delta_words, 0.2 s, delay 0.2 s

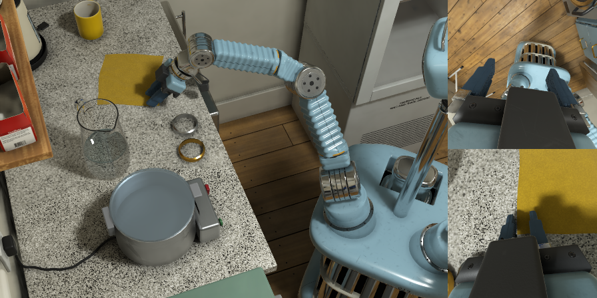R -188 1413 1197, -64 76 -9, -14 0 99, 27. L 585 1384 565, 0 100 0, -91 0 43, 94. Camera 2334, 1 81 58, 100 -1 0

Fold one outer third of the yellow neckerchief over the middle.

R right 2 down 2 L right 0 tipaway 0
